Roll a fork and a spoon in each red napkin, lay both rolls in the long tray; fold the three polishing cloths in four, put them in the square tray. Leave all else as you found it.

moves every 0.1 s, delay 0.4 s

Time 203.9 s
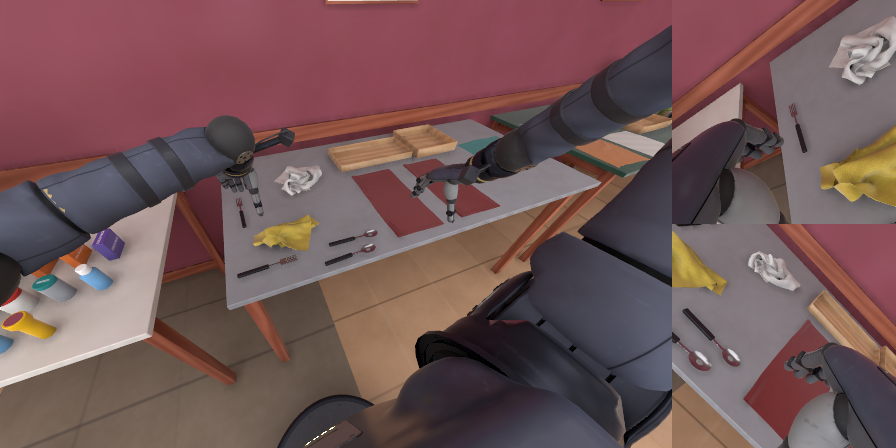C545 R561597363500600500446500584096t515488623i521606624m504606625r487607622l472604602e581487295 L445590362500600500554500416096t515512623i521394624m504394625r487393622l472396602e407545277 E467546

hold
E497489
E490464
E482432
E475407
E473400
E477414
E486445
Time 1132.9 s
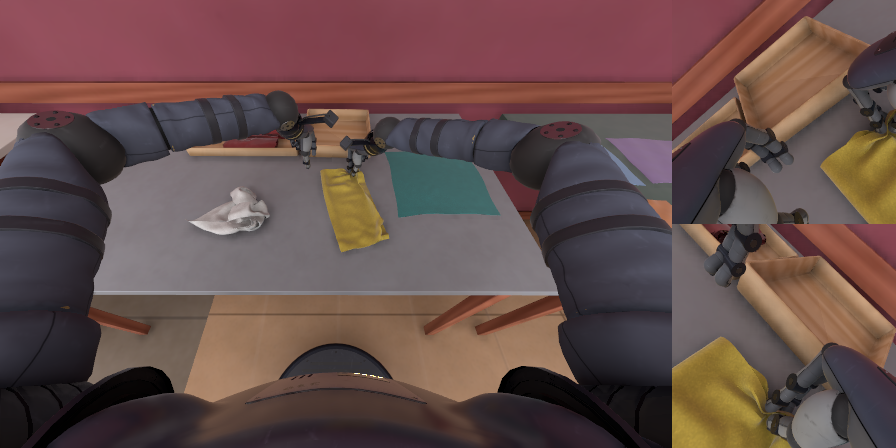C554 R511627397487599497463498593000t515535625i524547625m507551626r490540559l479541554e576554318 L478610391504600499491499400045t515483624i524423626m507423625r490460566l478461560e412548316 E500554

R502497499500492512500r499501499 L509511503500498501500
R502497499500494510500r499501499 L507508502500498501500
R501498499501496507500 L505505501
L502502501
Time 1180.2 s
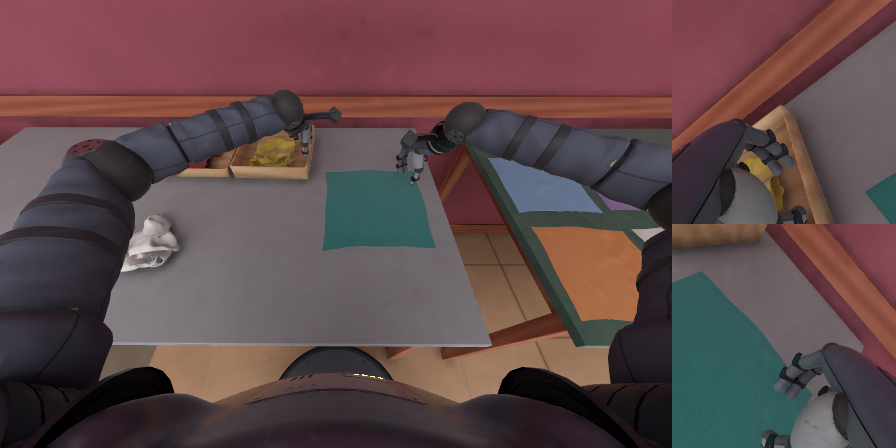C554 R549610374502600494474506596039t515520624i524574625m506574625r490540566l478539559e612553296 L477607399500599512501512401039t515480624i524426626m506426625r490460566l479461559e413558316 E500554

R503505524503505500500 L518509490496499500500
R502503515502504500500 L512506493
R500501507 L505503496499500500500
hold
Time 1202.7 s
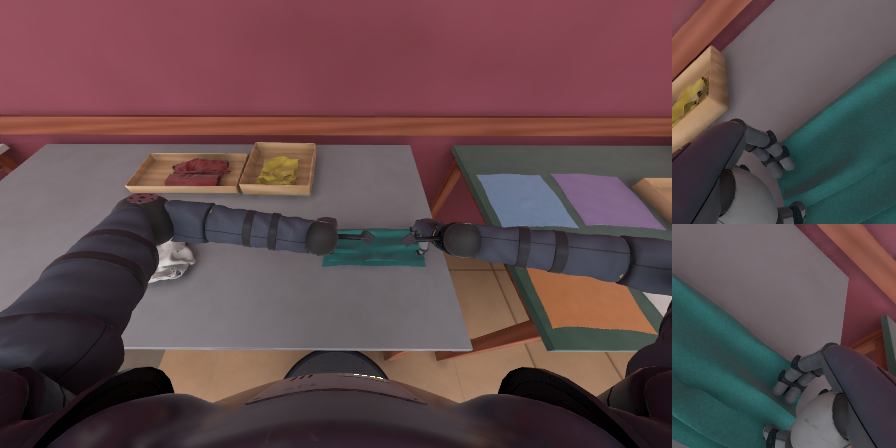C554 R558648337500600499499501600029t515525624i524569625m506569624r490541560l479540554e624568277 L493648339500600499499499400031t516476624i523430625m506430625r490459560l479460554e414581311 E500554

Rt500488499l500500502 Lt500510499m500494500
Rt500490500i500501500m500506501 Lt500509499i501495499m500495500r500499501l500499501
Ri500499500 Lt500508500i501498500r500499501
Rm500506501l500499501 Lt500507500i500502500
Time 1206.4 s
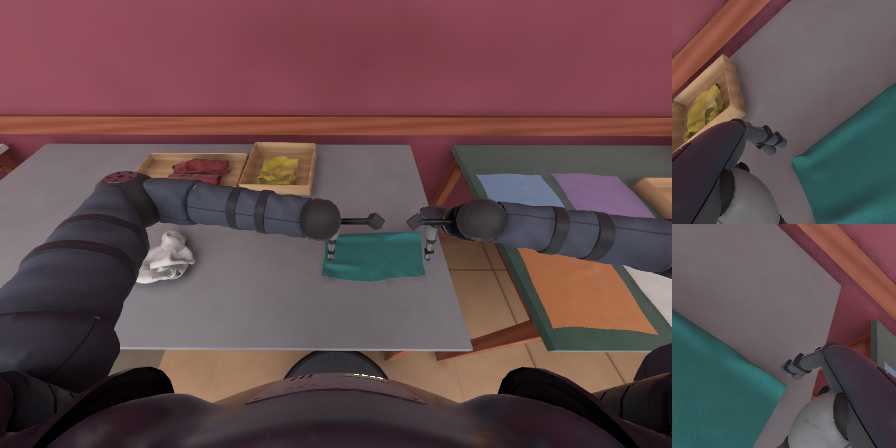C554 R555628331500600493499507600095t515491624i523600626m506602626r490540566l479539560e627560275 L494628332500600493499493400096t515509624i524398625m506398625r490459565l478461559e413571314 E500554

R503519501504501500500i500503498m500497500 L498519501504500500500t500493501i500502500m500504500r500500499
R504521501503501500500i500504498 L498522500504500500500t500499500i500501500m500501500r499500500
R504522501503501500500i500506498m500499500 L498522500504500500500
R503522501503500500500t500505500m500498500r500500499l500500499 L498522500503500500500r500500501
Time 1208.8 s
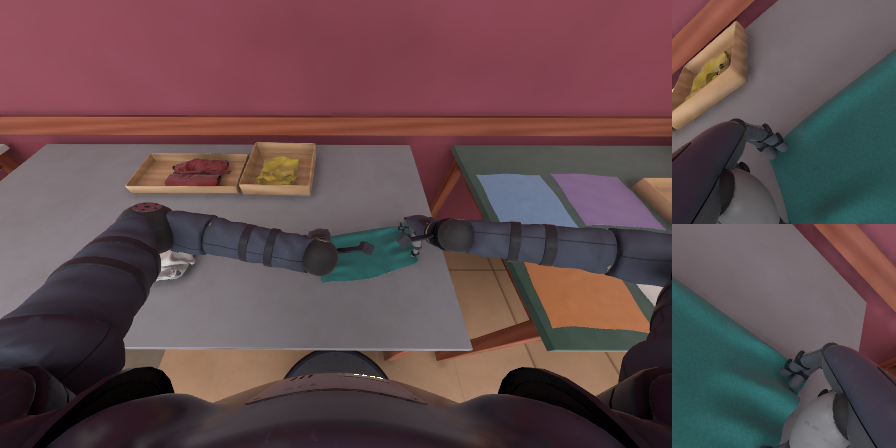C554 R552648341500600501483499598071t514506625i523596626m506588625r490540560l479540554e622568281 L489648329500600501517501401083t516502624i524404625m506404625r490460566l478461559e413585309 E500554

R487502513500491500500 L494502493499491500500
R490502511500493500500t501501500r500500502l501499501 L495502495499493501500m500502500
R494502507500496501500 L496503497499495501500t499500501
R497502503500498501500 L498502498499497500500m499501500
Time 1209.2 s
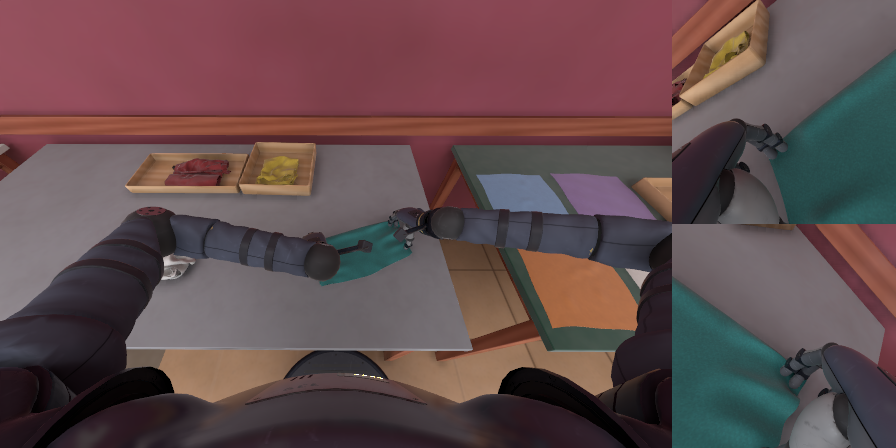C554 R547648347500600501468500595073t515504625i523596626m507588625r490541562l478540556e618567287 L486648326500600501532501405083t515502624i523404625m507404625r490460566l478461559e414587309 E500554

R499502501500499500500l500500501
Li500499500
Li500502500m500502500r500500499
R500502501 Lt500495501i500504501m500504500r500499498l501499499
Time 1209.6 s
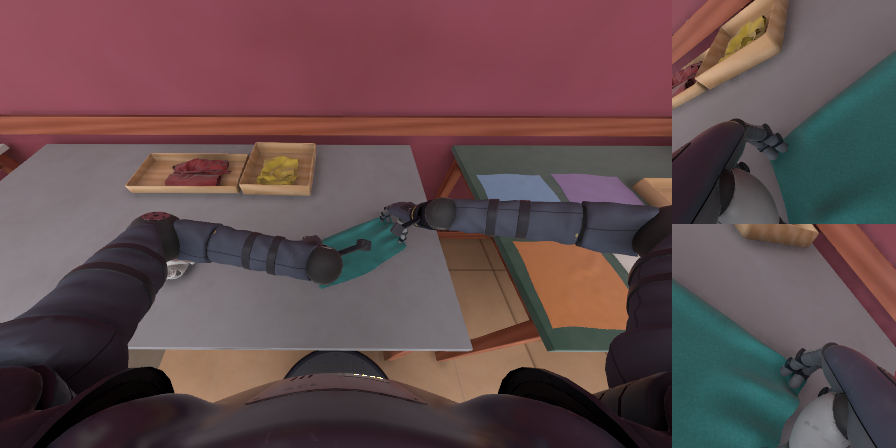C554 R542648352500600501459499591073t515504624i523596626m507588625r491541564l479539558e615565291 L484648324499600501542501409083t515502624i524405625m507405625r490460566l478461559e415590308 E500554

R496502504500498500500 L499502498500498500500t500492501i500505501m500505500r500500497l501499497
R492502507500495500500 L498502497500495500500r500500497
R488501510500492500500 L496502496500492501500t500493500i500503500m500503500r500500497l500500498
R486501514500491500500t500502500 L495502495500491501500t500496500r500500497l500500498
R484501515500490500500 L495502495500491500500t500499500i500500499r500500497l500500498e504504499
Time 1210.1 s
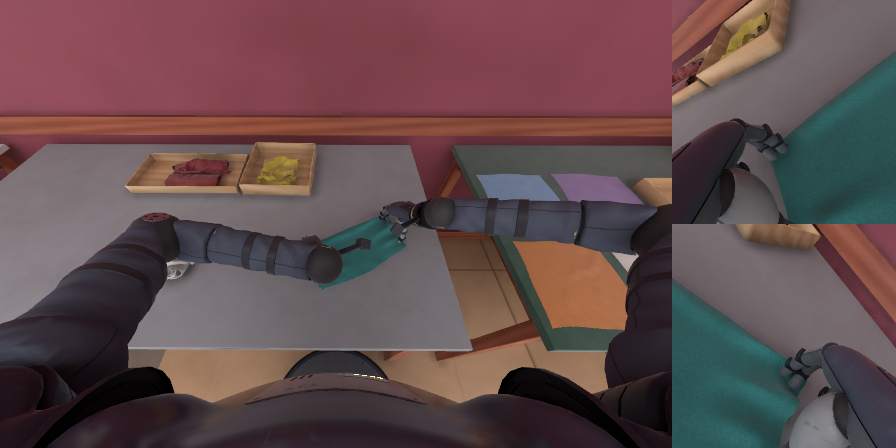C554 R542648352500600501458499591074t515503624i523596626m507588625r490541564l479539559e615565292 L484648324500600501543501409080t515502625i524406626m506406625r490460565l479461559e415590308 E500554

R484501513500490500500 L496502495500490500500r500500497l500499498e505499502
R484501512500490500500 L496502495500490501500t499501499r500499499e507496505
R484501513500490500500 L496502495500490501500t499502499e507494506
R483501513500490500500 L497502496500490501500r500499502l500501502e507495505
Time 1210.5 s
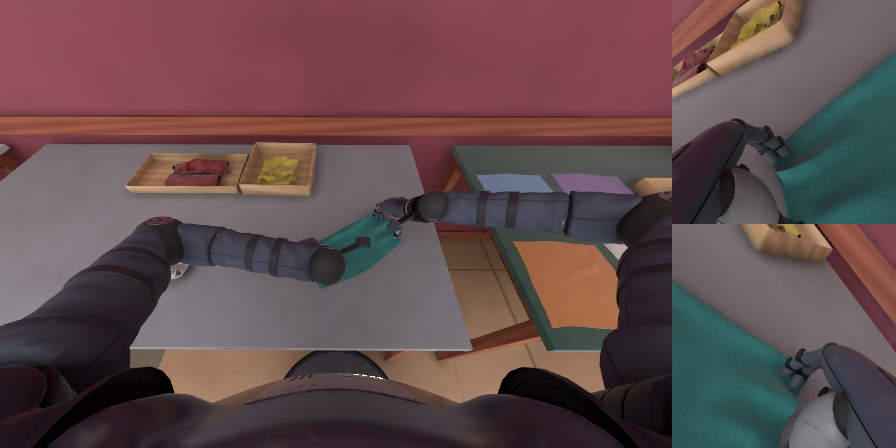C554 R537648356500600501448499586074t515504624i523596626m507588625r490541564l479539559e611564296 L482648322500600501552501414071t516496626i524411626m506410625r490460562l479460556e416592307 E500554

R483501512500491500500 L497501497500491501500i500501500m500501500e508493506
R483501512500491500500 L498501496499491501500r500500503l500501503e508490508
R483501512500490500500 L499501496500490500500e509489508
R483501511500491500500 L499501497500490500500e509490507
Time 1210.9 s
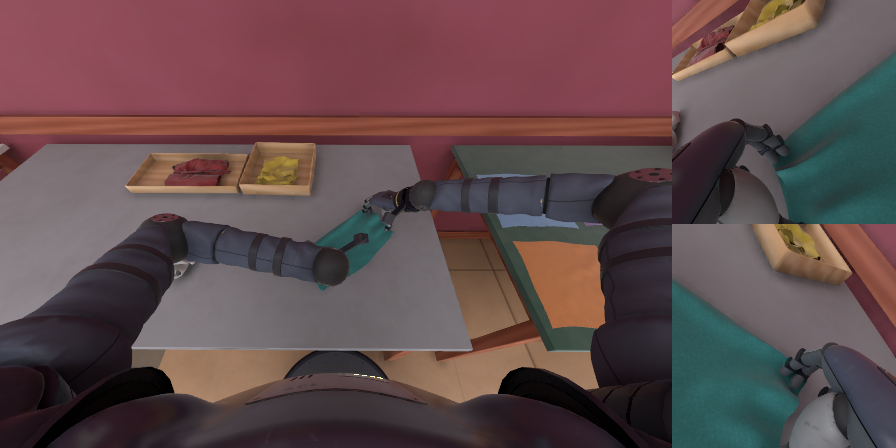C554 R530648362500600501436499577073t515504624i523597626m507588625r490541564l479539559e603560304 L481648320500600501564501423071t515497625i524410625m506410625r490459560l479459554e418591308 E500554

R482501511500491500500 L499501497499490500500r500500501l501500501e508492506
R482501511500490500500 L499501497500490500500e508494505
R482501510500490500500 L499501498500491501500r500500501e507494504
R482501509500491500500 L499501499499491501500l500500501e507495503
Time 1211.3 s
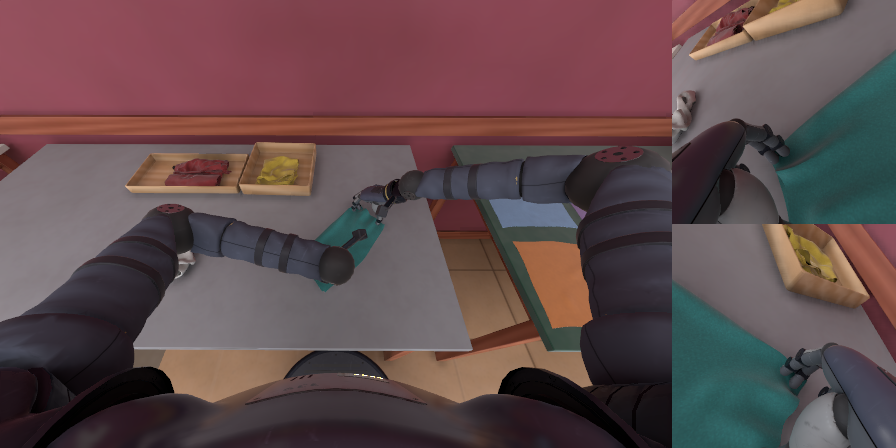C554 R523648367500600501425500566073t515504624i523597626m507588625r490541564l479539559e594557310 L480648318500600501575501433072t515498625i524411625m507411625r490459563l478461557e422587311 E500554

R482501509500491500500 L500501499500490500500e507496503
R481501509500491500500 L500501499500490500500e506497503
R482501508500491500500 L500501500500491500500e506497502
R486501506500493500500 L500501500500493500500r500501501
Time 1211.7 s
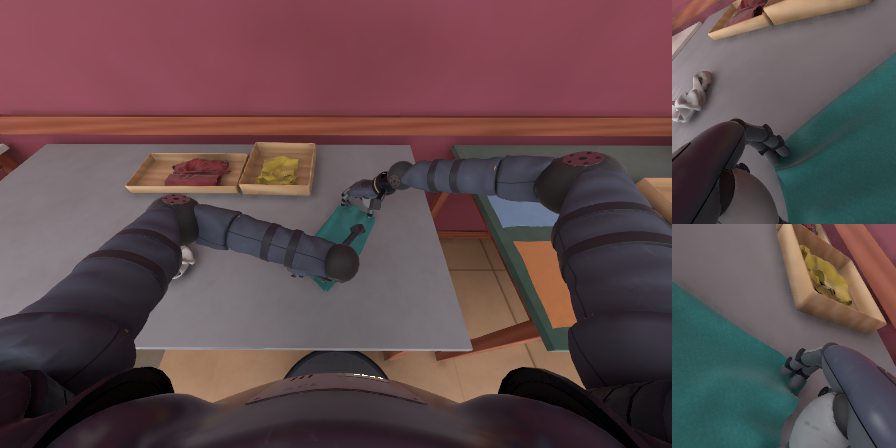C554 R515648372500600500416500554073t515504624i524597626m507588625r490541564l479539559e587562313 L480648317499600501583501445072t514498625i524411625m507411625r491459564l479461558e425584313 E500554

R491501504500496500500 L500501499500495500500
R496501502500498500500
L501501500e502498502
hold
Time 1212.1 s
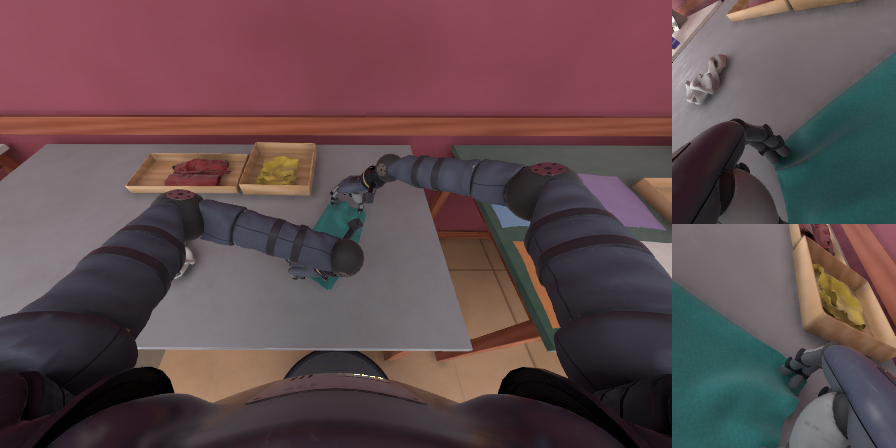C554 R507648375500600500409500542073t515504624i524597626m507588625r490541564l479539559e579568315 L480648317499600500591501458072t514498625i524411625m507411625r491459564l479461558e427582315 E500554

hold
R500493501 L499493500e500491503
R500484501 L498484500e500485505
R500479500t500495500i500497500m500506500r500500502l500500501 L498480500t501503500i500495500m500494500r499500501l500500501e500481506
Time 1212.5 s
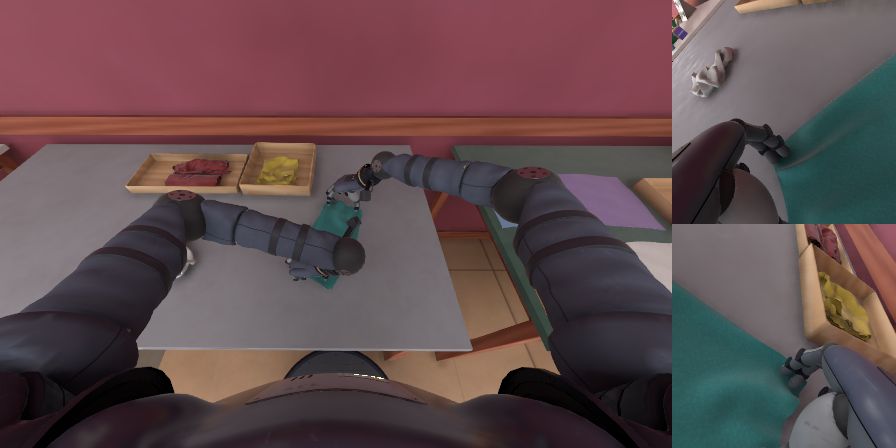C554 R504648377500600500408500538073t515504624i524597626m507588625r490541564l479539559e577570315 L480648317499600501592501462072t514498625i524411625m507411625r491460565l479461558e428582315 E500554

R500481499t500493500i500499500m500508500 L499481500t501504500i500493500m500493500e500481506
R501489500 L499489500r500500501e500489503
L500497500
R500500500
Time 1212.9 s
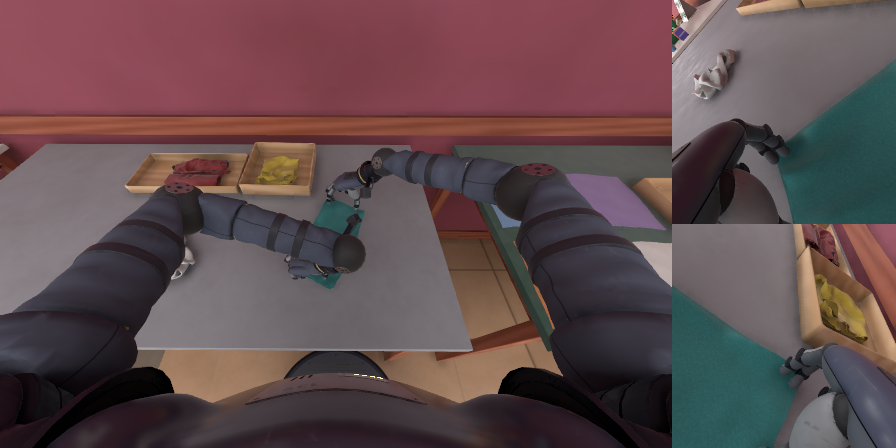C554 R504645377500600500408500538073t515505624i524597626m506588625r490541564l479539559e577568315 L479644316499600500592501462072t514498625i524411625m507411625r491460565l479461558e428578316 E500554

L500500500
hold
R500498499500502500500t500509500i500492500m500491500 L498498501500502500500t500493500i500508500m500509500e499492502
R501496497500505500500t500512500i500489500m500487500 L494496503500506500500t500489500i500512500m500512500e494485503
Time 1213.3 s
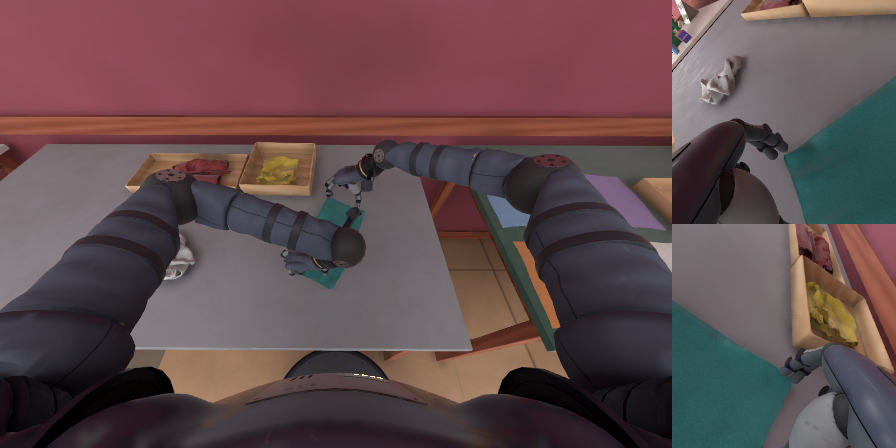C554 R504639377500600500408500538082t515498624i524596626m507596625r490541566l479539560e579565316 L479639317499600501592501462083t515502625i524404625m507405625r490460566l479461559e428573317 E500554

R501493494500509500500t500512500i500489500m500488500 L489493506500511500500t500490500i500511500m500512500
R501491492500512500500t500511500i500489500m500488500 L485491507499515500500t500490500i500512500m500512500
R501490491500513500500t500511500i500489500m500489500 L483490508499517500500t500490500i500512500m500512500
R501489491500514500500t500501500i500500499m500499500 L482490509500518500500t500491500i500506500m500505500
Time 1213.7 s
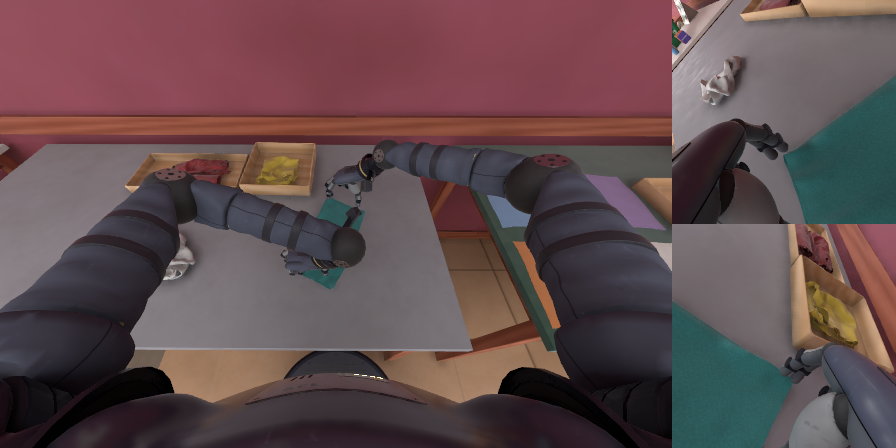C554 R504639376500600500408500540079t515500624i524594626m507594625r490541566l479539560e579564316 L479639317499600500592501460079t515500625i524406625m507407625r490460566l479461559e428572318 E500554

R501490490500514499500t501505499i500498499m500498499r500500498l500500499 L483490509500518500500t500492500i500505500m500504500
R501491490500514499500t500503500i500496500m500497500r499500500l501500500 L483490508500517500500t500499500m500503500e475477493
R500493490499514500500i500496500e502485498 L483489508500517500500t500499500m500502500
R500496489499514500500t500499500i500500501m500501500r500500501l500500501e505497498 L483489509500517500500t500497500i500502500m500501500
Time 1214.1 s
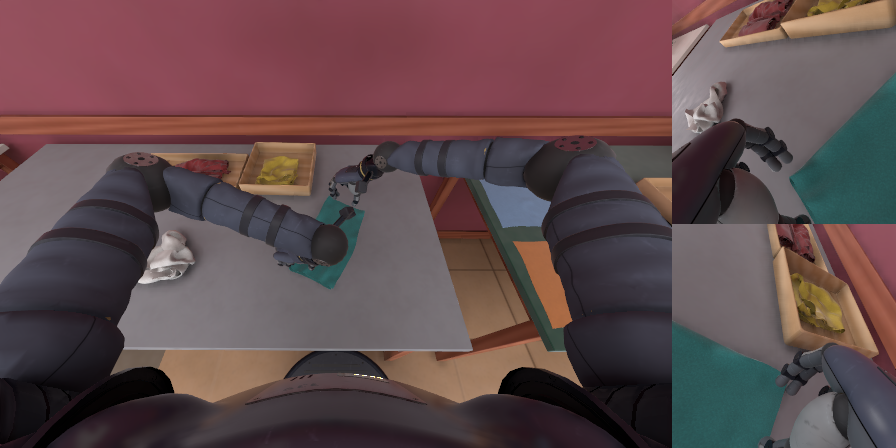C554 R505636373500600500416500554047t515516624i524578626m507577625r490541566l479539560e582555315 L473635320499600500581500442048t515487625i524423626m507424625r490460566l479461559e420564318 E500554

R500499489500515500500t500504500i500499500m500499500r500500499l500500499e506503498 L484490509500517500500t500492498i500504499m500503499r500499498l500500499
R499501489500515500500t500501500i500498500r500499500l500500501e503504499 L484490508500517500500t500498500i500500499m499500500r500499500l501500500
R499501488500514500500t500503500r500500499l500500499 L484490508500518499500i500499500m500499500
R498500488500514500500t500499500r500500501l500500501 L485491509500518499500r500500501l500500501
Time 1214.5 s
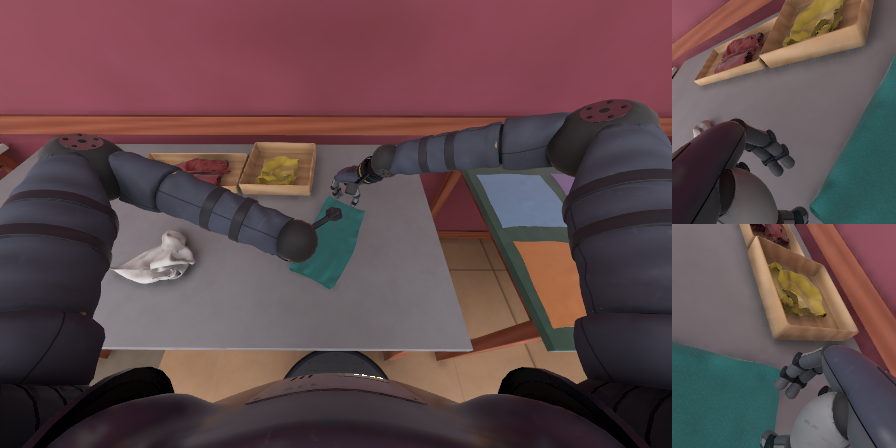C554 R505632369500600500429500571040t515519624i524575625m506574625r490540566l479539559e582544315 L465631324499600500563500422039t515481625i524428626m507428625r490460566l479461559e408554314 E500554

R498501488500514500500 L489494511500517500500
R499502488500514500500t500499500 L494497512500517500500
R500502489500514500500 L498499514500517500500e486493487
R499502489500514500500l500500499 L499501514500517500500e491494490
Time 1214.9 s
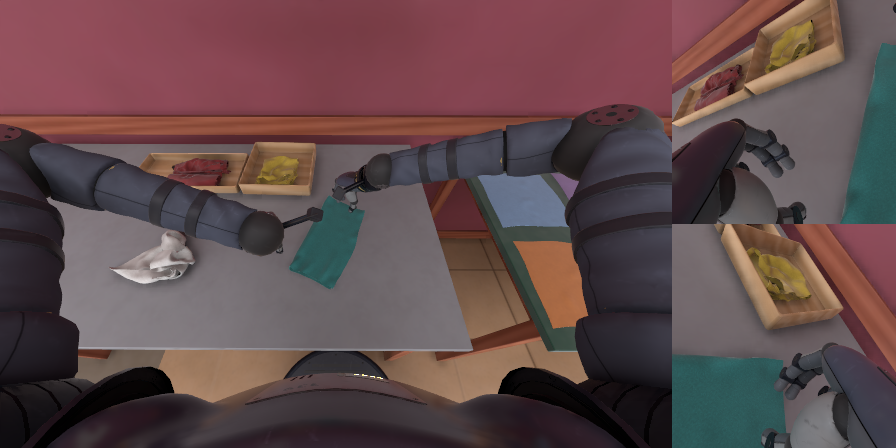C554 R505631364500600500447500585037t515521624i524574625m506573625r490540566l479539560e584546314 L458626328500600500539500408034t515478625i524429625m506429625r490459566l479461559e394546306 E500554

R498501488500514500500 L499501514501517500500e489500489
R498501488500514500500 L499501514500517499500e488502488
R498502488500513500500l501500500 L499500514500517499500
R499502488500513500500 L499500514500518500500
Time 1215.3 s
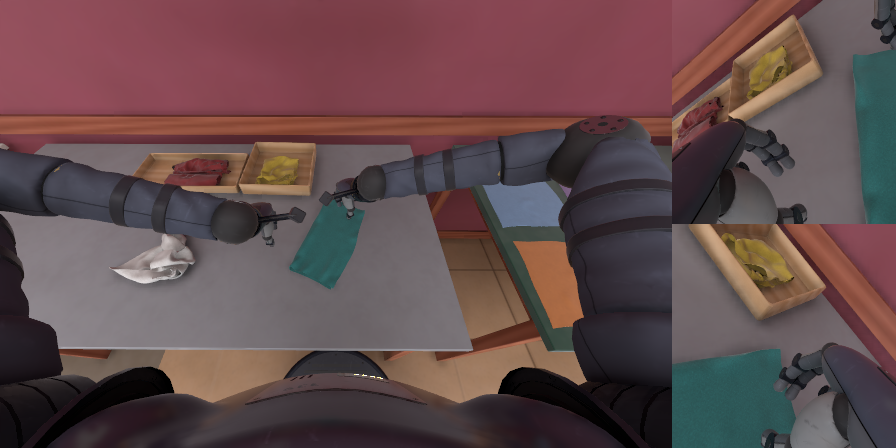C554 R505632359500600500466500594038t515520624i524573625m506573625r490540567l478539560e584549315 L455625333499600499513499401035t515479625i524428625m506428625r490459566l478461560e385543299 E500554

R500501489500514499500 L500501514500518500500e492503492
R499501488500514499500 L500501513500517500500e494504494
R498502488500514500500 L499501513500517499500e497502496
R498502488500514500500 L499501514500517499500e497501497
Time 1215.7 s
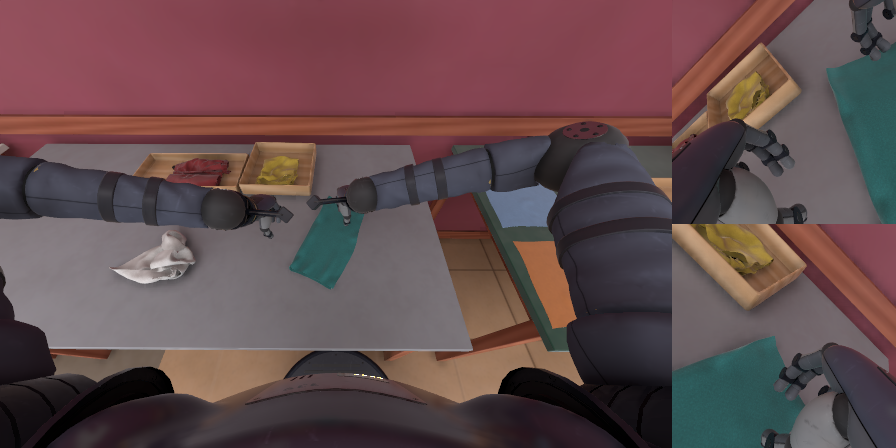C554 R504633353500600501487499599037t515520624i524573625m506573625r490540567l478539559e581552316 L455625340500600500486500401035t515479625i524428625m506428625r490459566l478461560e381543294 E500554

R499501488500514500500 L499501514500517500500e500502500
R499501489500513500500 L499500514500518500500e502501502
R499502490499511500500 L499500512501515500500e502502502
R499501493500509499500 L500500508501511500500e502502502
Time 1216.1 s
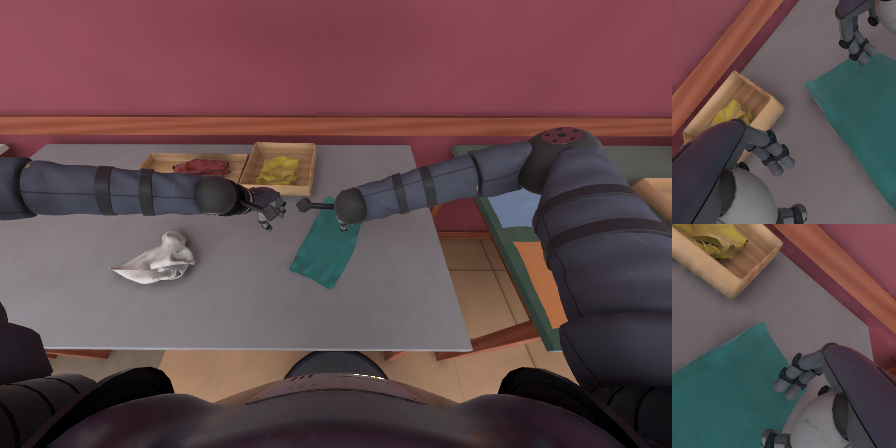C554 R503633348500600501509499600037t515520624i524573625m506573625r490540567l479539560e576555317 L454626346500600499460499408035t515479625i524428625m506428625r490459566l478461560e378543292 E500554

R500500496500505499500 L500500504500507500500e502502502
hold
R500500499
L500500500
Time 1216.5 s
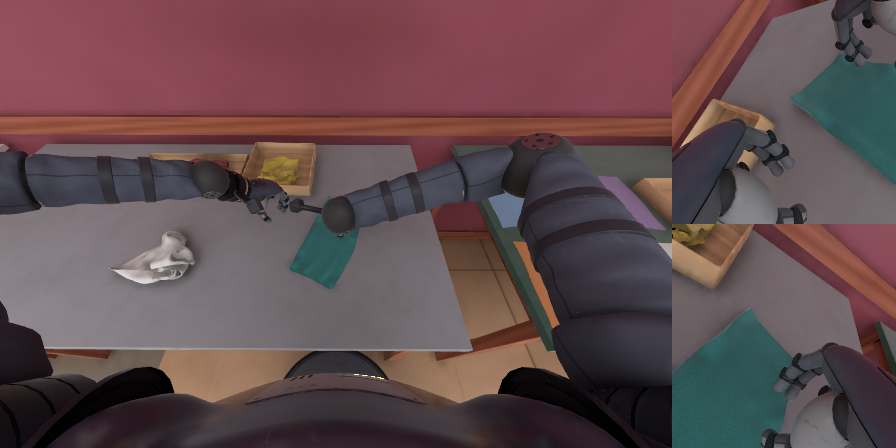C554 R503634343500600501529499596037t515520624i524573625m506573625r490540567l479539560e572558318 L454626352499600500438499421035t515479625i524428625m506428625r490459566l478461560e378544292 E500554

hold
R500505500
R499513501500501500500
R498518501e494510500
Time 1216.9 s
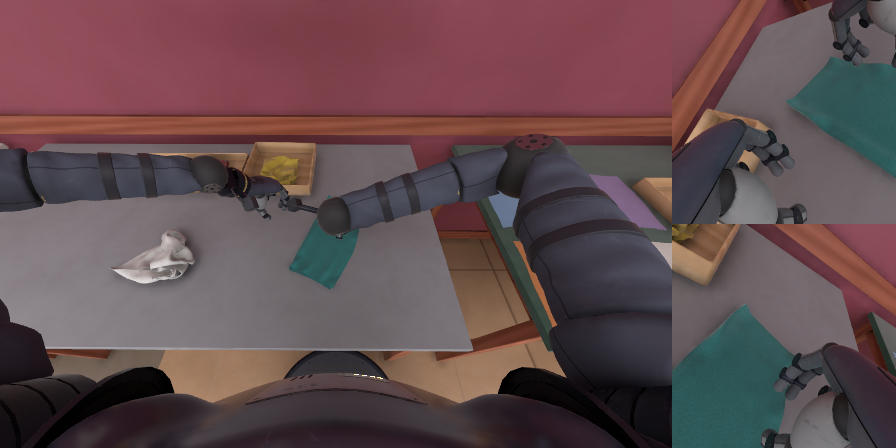C554 R503634342501600501533499594037t515520624i524573625m506573625r490540567l479539560e570558319 L454626353499600500434499425035t515479625i524428625m506428625r490459566l478461560e379544293 E500554

R498519501e494508500
R499515500
R500507500
hold
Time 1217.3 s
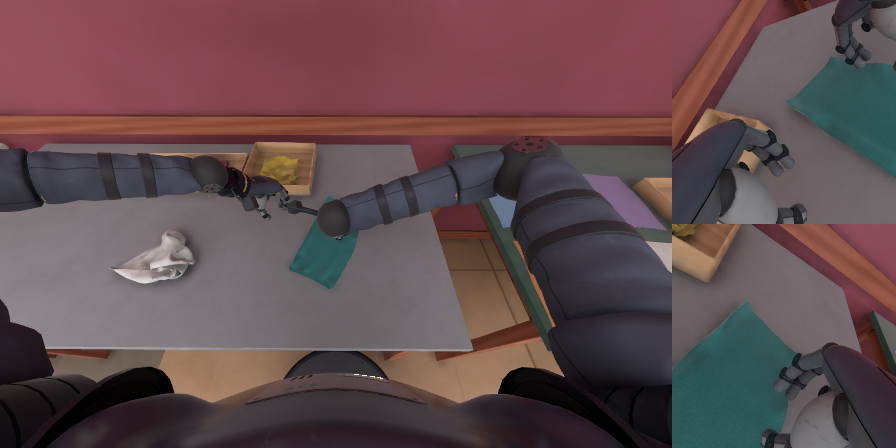C554 R503636342501600501534499594037t515520624i524573625m506573625r490540567l479539560e569560319 L454626353500600500434499425035t515479625i524428625m506428625r490459566l478461560e379544293 E500554

hold
R500503500
R500506500
R500509500
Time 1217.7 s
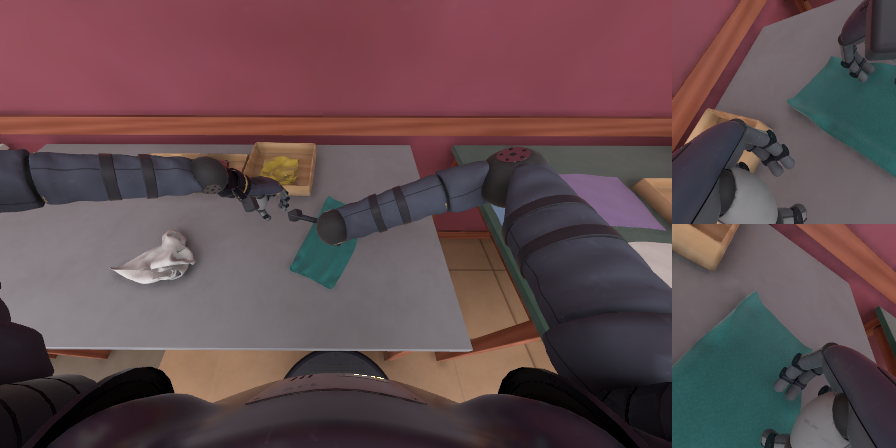C554 R502643343501600501534499594037t515520624i524573625m506573625r490540567l479539560e568563319 L454626353500600500434499425035t515479625i524428625m506428625r490459566l478461560e379544293 E500554

R500510500
R500509500
R500506500
hold
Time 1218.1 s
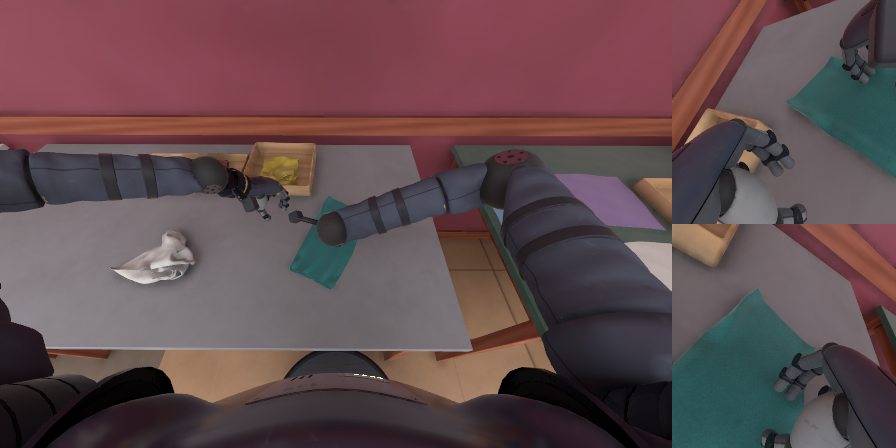C554 R502645343501600501534499594037t515520624i524573625m506573625r490540567l479539560e567564318 L454626353499600500434499425035t515479625i524428625m506428625r490459566l478461560e379544293 E500554

hold
hold
Rt500505500i500495500m500496500
R501502500
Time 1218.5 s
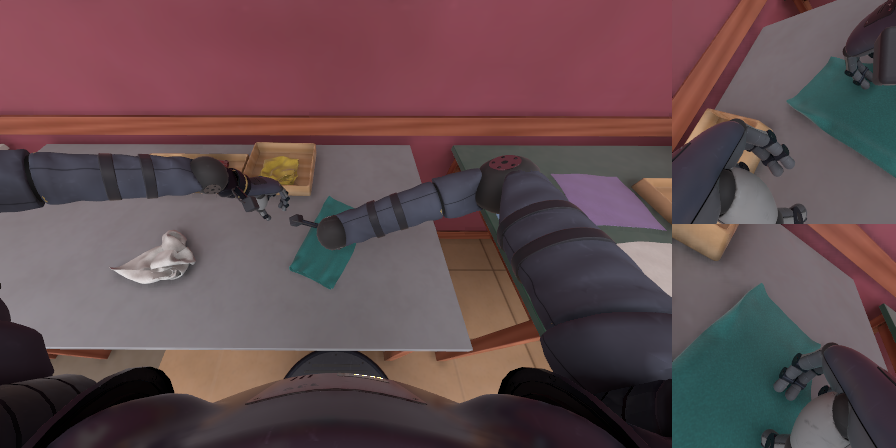C554 R502648343501600501534499594037t515520624i524573625m506573625r490540567l479539560e567567318 L454626353499600500434499425035t515479625i524428625m506428625r490459566l478461560e379544293 E500554

R501502501i500495500m500496500
Rt500504500i500495500m500496500
R501502502t500504500i500495500m500496500
Rt500504500i500495500m500496500
R501502501t500505500i500494500m500496501
R501502501t501505500i500494500m500496501
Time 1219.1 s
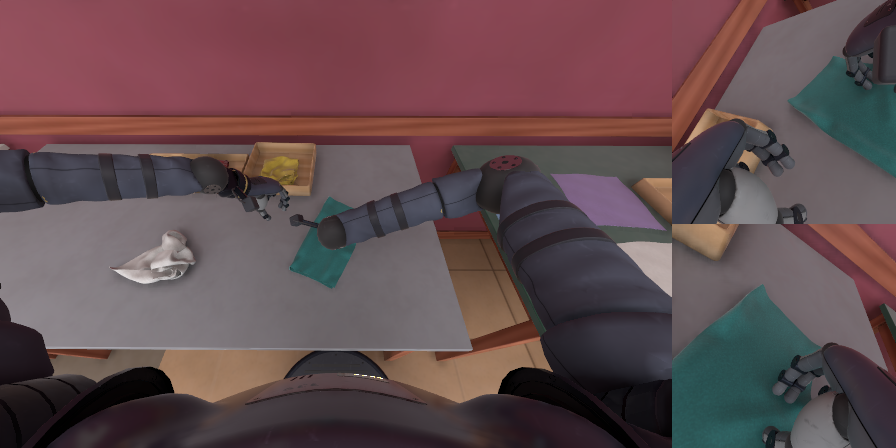C554 R502648343501600501534499594030t515524624i524569625m506569625r490540567l479539560e567567318 L454626353499600500434499425035t515479625i524428625m506428625r490459566l478461560e379544293 E500554

Rt501505500i500494500m500495500
R501502501t500505500i500494500m500494500
Rt500505500i500493500m500495500
Rt500505500i500493500m500495500
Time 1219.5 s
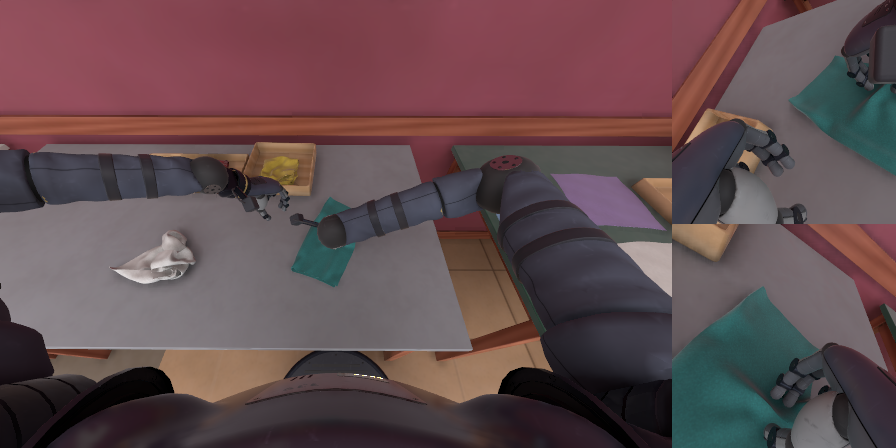C554 R502648343500600501534499594021t514527624i524563626m506564625r490540567l479539560e567567318 L454626353499600500434499425035t515479625i524428625m506428625r490459566l478461560e379544293 E500554

Rt500506500i500493499m500494500
Rt500507500i500492498m500494500
Rt500506499m500494499
Rt500506498i499498499m500497498
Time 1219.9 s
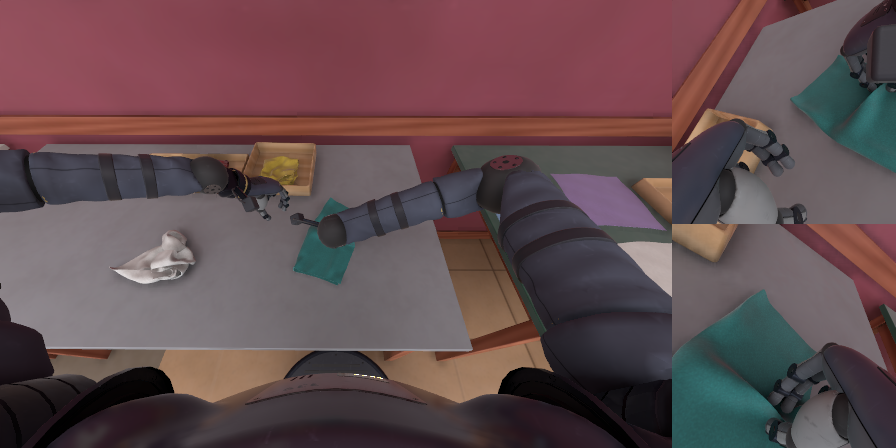C554 R502648344501600501534499594009t515532625i524556626m506557626r490540567l479539560e567567318 L454626353499600500434499425035t515479625i524428625m506428625r490459566l478461560e379544293 E500554

Rt501513496i498495498m499494497r500500498l500500499
Rt501517495i497494498m499492497r500500497l500500497
Rt502519495i498494498m499491497r500500497l501500497
Rr500500497
